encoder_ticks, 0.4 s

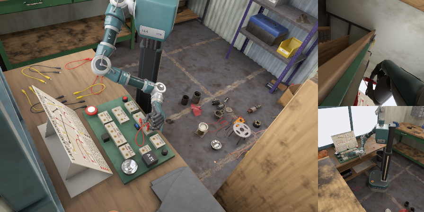R joints 53 6 -107 92 -30 -88 29, 516 118 851, 83 -48 -27, 52 85 8, 0, tips 18 35 106, 19 55 108, 6 46 62, -10 43 56, -22 42 50. Torso joints 722. Base. Camera 1211 182 1791, -67 -3 -74, -19 97 14
2647,2118,827,3097,1702,1048,2382,0,18,35,106,19,55,108,6,46,62,-10,43,56,-22,42,50,722,0,0,2048

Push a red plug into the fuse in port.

2645,2118,826,3092,1699,1052,2386,0,19,42,103,20,49,104,6,46,62,-10,43,56,-21,42,51,722,0,0,2048
